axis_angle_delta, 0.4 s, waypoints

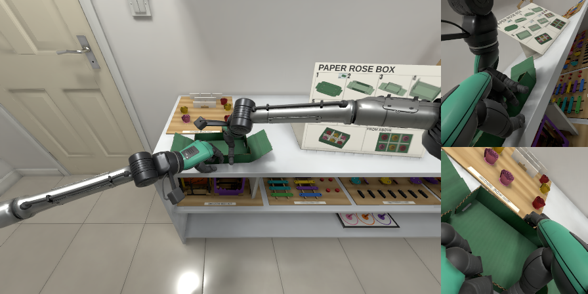R 626 -24 803, 0 0 -100, 100 10 0, 96, tips 15 -32 109, 21 127 109, 4 125 112, -13 123 111, -29 119 90. L 542 13 808, 34 -44 -83, -51 66 -56, 7, tips 15 -31 124, 15 -62 126, 6 -43 75, -10 -40 66, -21 -39 60. Base. Head 0 27. Camera 203 1 1192, 74 0 -67, 0 -100 0

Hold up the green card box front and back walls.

right position: 0.0 0.0 0.0; rotation: -0.04 -1.00 -0.03 1.0; thumb: 0.0 0.2 0.1; index: 0.0 -0.2 0.3; middle: 0.0 -0.1 0.1; ring: 0.0 0.1 0.0; little: 0.0 -0.1 0.2
left position: -1.7 0.6 0.5; rotation: -0.01 -0.38 -0.92 0.7; thumb: 0.0 0.0 0.1; index: 0.0 0.0 0.0; middle: 0.0 0.0 -0.1; ring: 0.0 0.0 -0.1; little: 0.1 0.0 -0.1
base: 0.0 0.0 0.0
head: -0.1 -0.1
